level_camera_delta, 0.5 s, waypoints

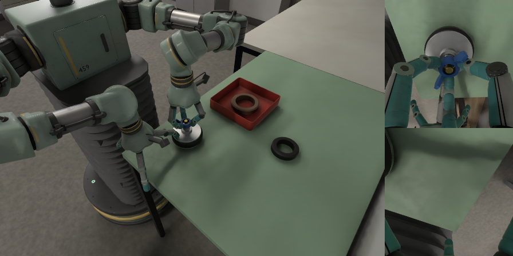R -154 569 411, 11 99 6, -80 13 -58, 142, tips 0 -109 127, 95 55 129, -96 55 129. L -38 500 496, 0 100 0, 96 0 -28, 28, tips 0 23 146, 19 -11 145, -18 -10 145. Camera 582, -2 73 68, 100 3 0

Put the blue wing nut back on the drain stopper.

R495512499495500509500t500508506i500500500m500500500 L500512500500513500485t500489495i484507493m514509493
